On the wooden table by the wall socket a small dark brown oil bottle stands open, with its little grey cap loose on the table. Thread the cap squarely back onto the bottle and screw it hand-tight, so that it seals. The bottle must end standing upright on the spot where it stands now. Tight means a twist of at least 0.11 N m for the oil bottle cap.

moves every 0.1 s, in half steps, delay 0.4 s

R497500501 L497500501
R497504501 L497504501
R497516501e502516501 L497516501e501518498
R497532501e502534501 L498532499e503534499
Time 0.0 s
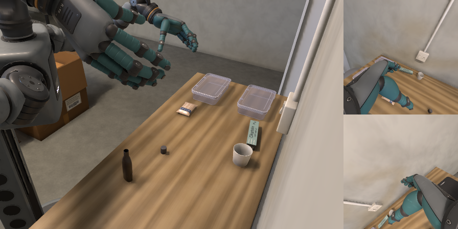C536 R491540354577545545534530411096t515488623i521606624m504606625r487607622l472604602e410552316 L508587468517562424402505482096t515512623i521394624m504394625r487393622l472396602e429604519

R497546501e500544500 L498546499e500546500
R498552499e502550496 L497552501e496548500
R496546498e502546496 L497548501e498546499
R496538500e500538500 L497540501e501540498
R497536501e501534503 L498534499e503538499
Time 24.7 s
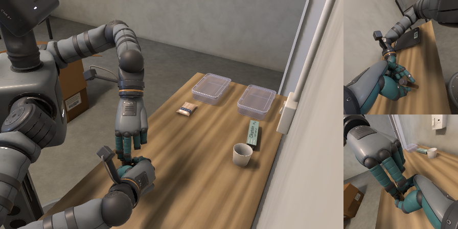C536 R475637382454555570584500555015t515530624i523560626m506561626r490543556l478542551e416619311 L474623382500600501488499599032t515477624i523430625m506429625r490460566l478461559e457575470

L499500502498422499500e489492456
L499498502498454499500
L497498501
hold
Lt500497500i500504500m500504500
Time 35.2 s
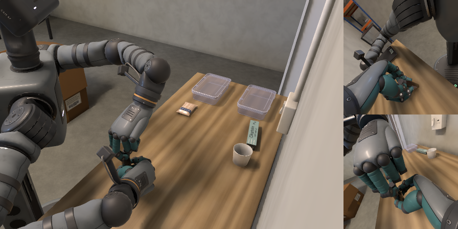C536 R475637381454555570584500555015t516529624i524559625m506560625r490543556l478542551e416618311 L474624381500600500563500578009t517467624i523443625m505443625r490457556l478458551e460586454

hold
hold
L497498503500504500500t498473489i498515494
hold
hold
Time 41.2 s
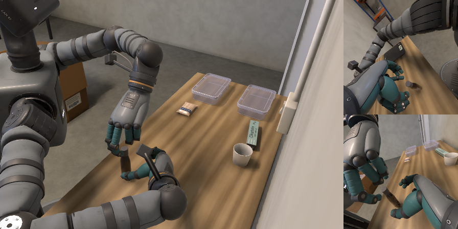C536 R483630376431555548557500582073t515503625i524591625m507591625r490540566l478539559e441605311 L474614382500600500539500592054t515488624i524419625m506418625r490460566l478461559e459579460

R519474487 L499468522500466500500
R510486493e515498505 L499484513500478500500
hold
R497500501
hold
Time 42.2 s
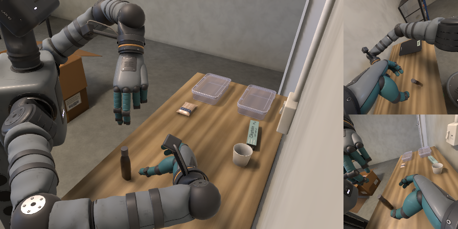C536 R494618369431555548557500582074t515502625i524592625m507591625r490540566l478539559e450598315 L474598389500600500497500600054t515488624i524418625m506418625r490460566l478461559e449562473

hold
hold
hold
hold
hold
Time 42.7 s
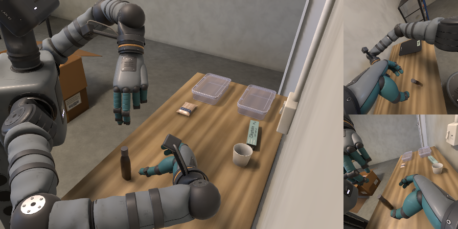C536 R494618369431555548557500582074t515502625i524592625m507591625r490540566l478539559e450598315 L474598389500600500497500600054t515488624i524418625m506418625r490460566l478461559e449562473

done
